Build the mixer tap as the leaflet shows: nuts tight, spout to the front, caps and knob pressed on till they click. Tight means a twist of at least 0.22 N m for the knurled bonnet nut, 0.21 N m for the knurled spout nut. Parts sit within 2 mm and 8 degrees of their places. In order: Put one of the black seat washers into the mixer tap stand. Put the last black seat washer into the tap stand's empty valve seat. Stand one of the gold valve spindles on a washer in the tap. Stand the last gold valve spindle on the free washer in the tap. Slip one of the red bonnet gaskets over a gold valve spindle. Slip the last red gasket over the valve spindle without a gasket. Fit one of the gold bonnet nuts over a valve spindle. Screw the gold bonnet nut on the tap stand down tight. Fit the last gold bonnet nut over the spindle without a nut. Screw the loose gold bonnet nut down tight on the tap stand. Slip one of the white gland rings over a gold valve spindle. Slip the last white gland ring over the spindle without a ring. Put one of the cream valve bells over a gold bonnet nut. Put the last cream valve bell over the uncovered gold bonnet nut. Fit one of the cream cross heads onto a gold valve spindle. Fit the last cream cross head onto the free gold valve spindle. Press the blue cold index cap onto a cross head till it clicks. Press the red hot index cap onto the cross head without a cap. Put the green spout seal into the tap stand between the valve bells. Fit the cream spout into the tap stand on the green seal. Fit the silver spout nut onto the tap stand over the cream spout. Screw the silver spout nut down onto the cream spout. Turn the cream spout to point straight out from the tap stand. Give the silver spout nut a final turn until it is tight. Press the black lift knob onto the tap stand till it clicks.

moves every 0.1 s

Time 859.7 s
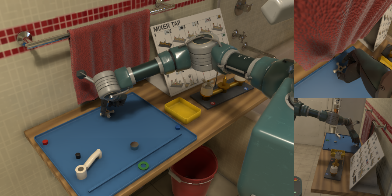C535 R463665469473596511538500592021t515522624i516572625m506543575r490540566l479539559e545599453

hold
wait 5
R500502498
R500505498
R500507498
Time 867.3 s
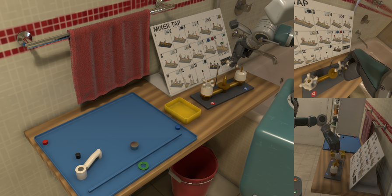C535 R588636509471596506519500598008t515530624i515562625m507544567r490542559l478541554e663597429

R534501529500499500500t500505499i501495499e503501495
R532504527t500506498i501494498m500500499e501500498
R528507524501499500500t500505499i501495499e500501500
R518512515t501506498i501494498r499500499l500500499
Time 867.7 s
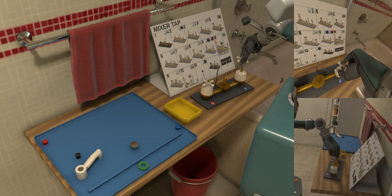C535 R601637520471596505518500598008t515530624i516562625m507544567r490542559l478541554e663597428

R509517506t501507498i501493498m500500499
R502516500t501506498i501494498
R500512498t500504499i500497499
R499506498m500500501r500500501l501500501
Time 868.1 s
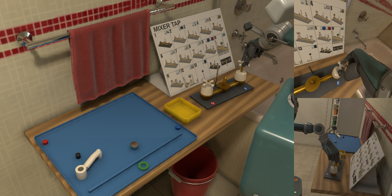C535 R604644522471596506517500598008t515530624i516562625m507544566r490542559l478541553e664597428

hold
hold
hold
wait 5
R498500499501501500500
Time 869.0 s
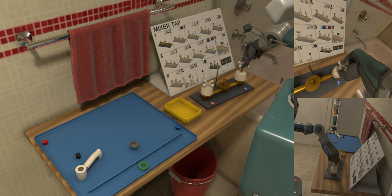C535 R604644522471596506518499598008t515530624i515563625m507544567r490542560l479541554e664597427

R497500500502502499500
R497501500
R498501500501501499500
hold
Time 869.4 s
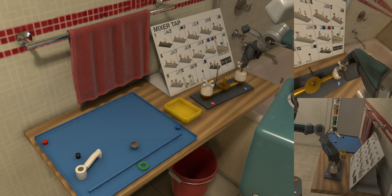C535 R603645523472596508520497598008t515530624i515563625m507544567r490542560l479541554e663597428

hold
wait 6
R499499498
hold
R500500498
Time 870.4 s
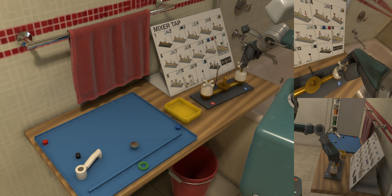C535 R603645522472596508520497598008t515530624i515563625m507544567r490542560l479541554e663597428

R500502498
R500503499
R499503499
R499503499
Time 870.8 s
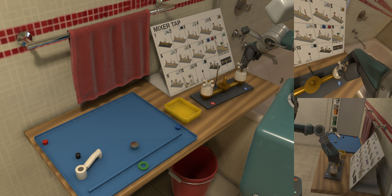C535 R603646522472596508520497598008t515530624i515563625m507544567r490542560l479541554e664597428

R499502499
R500501499
hold
R500500498
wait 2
